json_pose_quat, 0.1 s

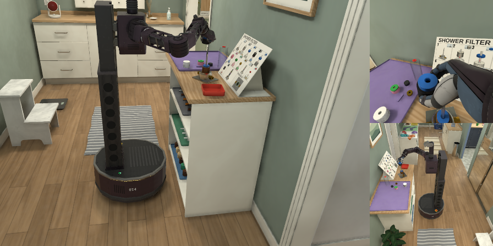R 480 -73 1098, -5 70 -71, 100 6 0, 41, tips 14 15 104, 20 69 105, 4 68 105, -8 35 48, -18 34 43. Base. Camera -31 -1793 1463, 20 86 -46, 98 -21 5
{"arm": {"position": [0.480, -0.073, 1.098], "rotation": [0.279, -0.633, -0.674, -0.261], "gripper": 0.041, "thumb": [0.014, 0.015, 0.104], "index": [0.020, 0.069, 0.105], "middle": [0.004, 0.068, 0.105], "ring": [-0.008, 0.035, 0.048], "little": [-0.018, 0.034, 0.043]}, "base": [0.000, 0.000, 0.000]}

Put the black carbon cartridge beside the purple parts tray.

{"arm": {"position": [0.471, -0.011, 1.093], "rotation": [0.281, -0.617, -0.689, -0.255], "gripper": 0.025, "thumb": [0.021, 0.068, 0.071], "index": [0.018, 0.040, 0.097], "middle": [0.004, 0.038, 0.092], "ring": [-0.009, 0.035, 0.048]}}
